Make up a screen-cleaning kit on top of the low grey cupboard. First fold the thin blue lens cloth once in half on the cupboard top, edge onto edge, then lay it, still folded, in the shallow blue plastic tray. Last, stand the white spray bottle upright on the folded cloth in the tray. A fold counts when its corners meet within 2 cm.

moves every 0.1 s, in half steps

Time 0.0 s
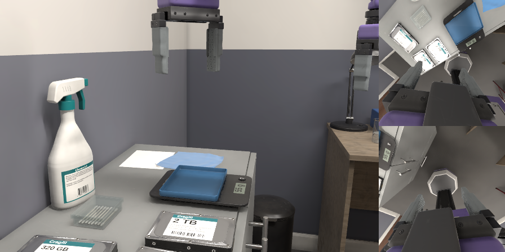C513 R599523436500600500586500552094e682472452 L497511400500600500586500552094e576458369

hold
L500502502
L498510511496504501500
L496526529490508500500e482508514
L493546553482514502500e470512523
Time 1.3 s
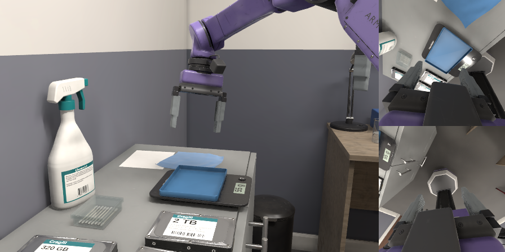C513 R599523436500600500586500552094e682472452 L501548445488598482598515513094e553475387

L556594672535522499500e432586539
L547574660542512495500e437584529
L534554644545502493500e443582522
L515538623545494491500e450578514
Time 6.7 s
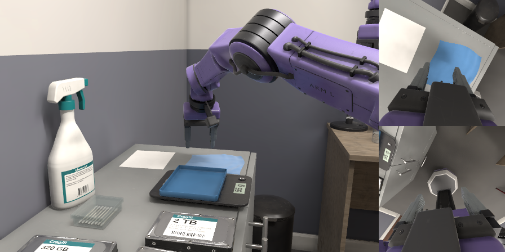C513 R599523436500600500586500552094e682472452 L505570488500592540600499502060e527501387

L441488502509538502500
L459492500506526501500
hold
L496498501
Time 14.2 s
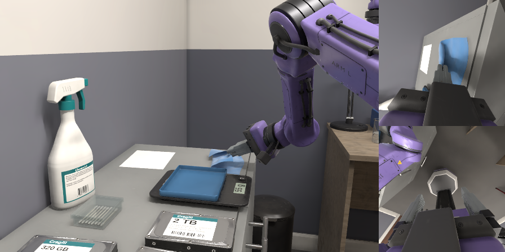C513 R599523436500600500586500552094e682472452 L528575483431546556549586490002e545492395

L520532496498502490500
L516528497497502486500
hold
hold
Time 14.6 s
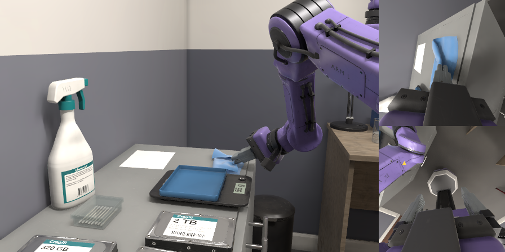C513 R599523436500600500586500552094e682472452 L531579483434550556554583489002e545493396

L502502500
hold
hold
hold
L500500500500500500511
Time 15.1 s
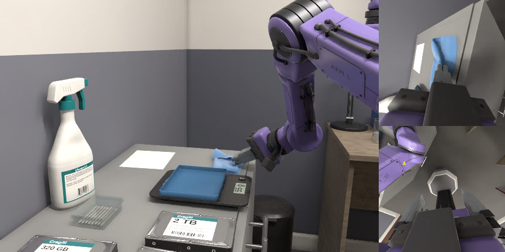C513 R599523436500600500586500552094e682472452 L531580483434550556554583489002e545493396

hold
hold
hold
L502498500
L511492492
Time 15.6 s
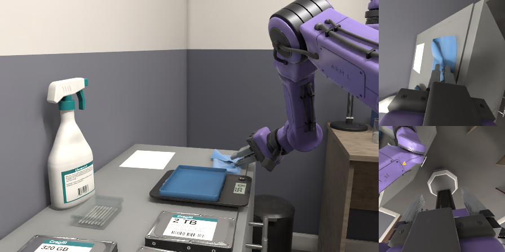C513 R599523436500600500586500552094e682472452 L531580483434550556554583489013e545493396

L519482484500498498500e498484492
L522476479501492494500
L517472482501482487500
L511474485504474481500
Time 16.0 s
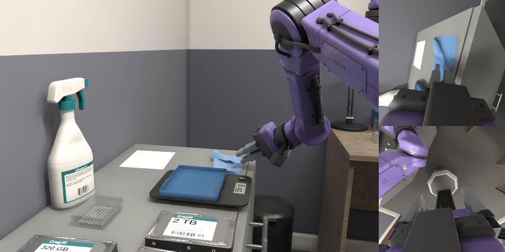C513 R599523436500600500586500552094e682472452 L535576480434552554558581491013e545490395

L504474491504468479500
L502474491505466476500
L502474491505466476500
L504474491505466476500e497494495
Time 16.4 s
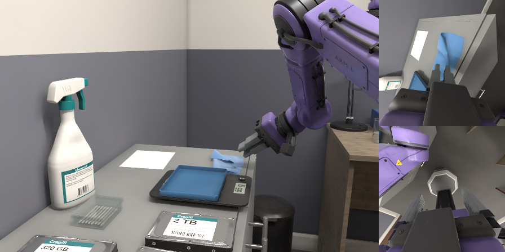C513 R599523436500600500586500552094e682472452 L535571478432561541569571508013e546488394

L505474493505466476500
L505474493503466475500
L503476493503468477500
L503482495503478483500
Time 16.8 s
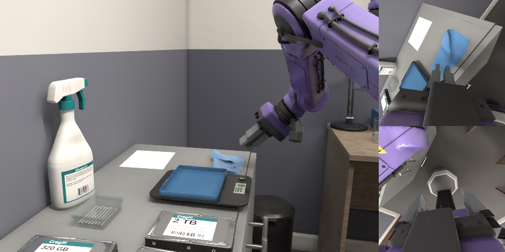C513 R599523436500600500586500552094e682472452 L536567477435570529576561524013e545487393

hold
hold
hold
L483504516503496487515
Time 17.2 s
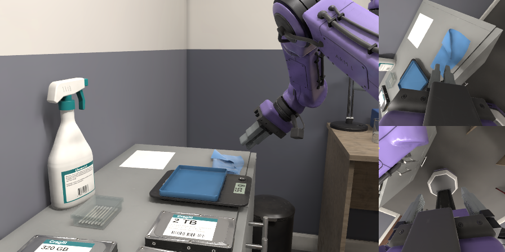C513 R599523436500600500586500552094e682472452 L536566477436571528576559526013e545486393

L466510532505494473500
L452512547506492460500e445546493
L447514550508494458500e443554493
L447512552509494455500
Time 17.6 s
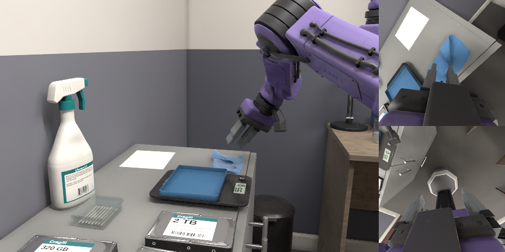C513 R599523436500600500586500552094e682472452 L529568484451583528586540532028e538493392

L447510552510494457500
L449510551509494455500
L449510551510494457500
L451508549510494457500
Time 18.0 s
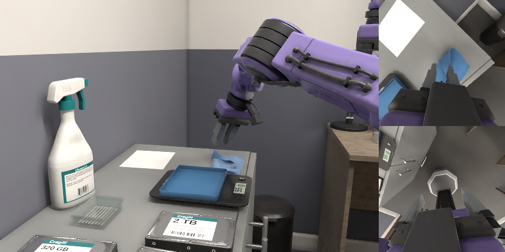C513 R599523436500600500586500552094e682472452 L520570493473591530592515537028e533503393

L456508544509494463500
L471506528507496474500
L487504515
L497500505
